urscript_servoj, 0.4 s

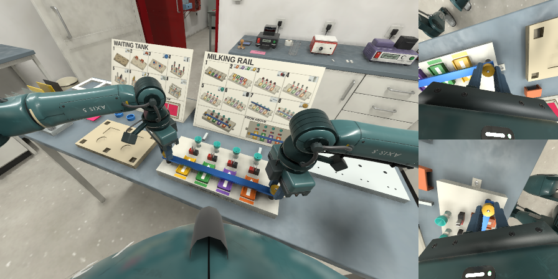R joints 74 54 -81 134 -100 94 164, 318 -178 74, 0 0 -100, -100 -9 0, 25. L joints 86 37 -91 104 -94 88 -163, 443 135 75, 0 1 -100, 77 64 0, 25. Torso joints 403. Base. Head 0 45. Camera 111 -1 473, 70 0 -71, 0 -100 0
servoj([1.2916, 0.9368, -1.4103, 2.3392, -1.7366, 1.6414, 2.8606]) # right
rq_move(196) # right
servoj([1.4963, 0.6543, -1.5893, 1.8185, -1.6437, 1.5301, -2.8485]) # left
rq_move(196) # left
set_torso([0.403])
set_base([0.000, 0.000, 0.0000])
set_head([-0.0016, 0.7914])

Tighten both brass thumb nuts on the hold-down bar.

servoj([1.2902, 0.9418, -1.4060, 2.3443, -1.7329, 1.6350, 2.8606]) # right
rq_move(162) # right
servoj([1.4977, 0.6569, -1.5881, 1.8199, -1.6422, 1.5318, -2.8503]) # left
rq_move(162) # left
set_base([0.000, 0.000, 0.0001])
